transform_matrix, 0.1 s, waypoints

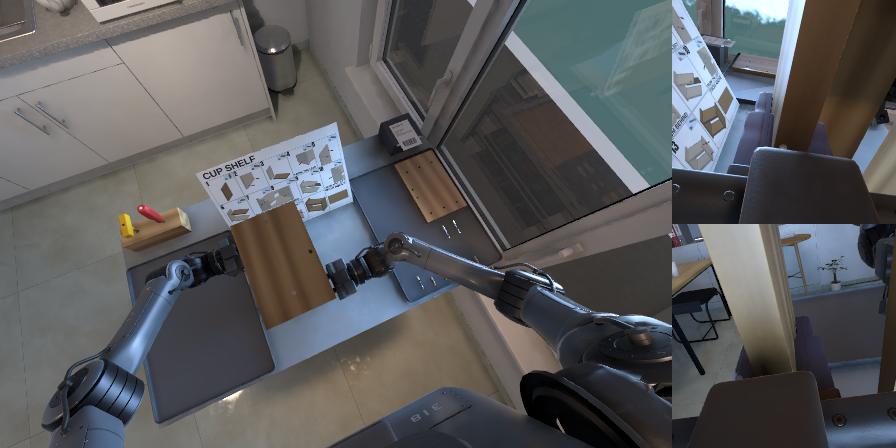R 303 19 200, -1 100 1, 100 1 0, 20. L 480 64 203, 1 -100 0, -100 -1 0, 20. Base. Camera 208 -21 965, 30 -13 -95, -40 -92 0
right matrix: -0.003 1.000 -0.011 0.303 -0.006 0.011 1.000 0.019 1.000 0.003 0.006 0.200; gripper: 0.020
left matrix: -0.005 -1.000 0.009 0.480 0.001 -0.009 -1.000 0.064 1.000 -0.005 0.001 0.203; gripper: 0.020
base: 0.000 0.000 0.000

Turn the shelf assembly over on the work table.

right matrix: -0.008 1.000 -0.010 0.306 0.008 0.010 1.000 0.019 1.000 0.008 -0.008 0.198; gripper: 0.000
left matrix: -0.014 -1.000 0.007 0.482 -0.005 -0.007 -1.000 0.063 1.000 -0.014 -0.005 0.199; gripper: 0.000
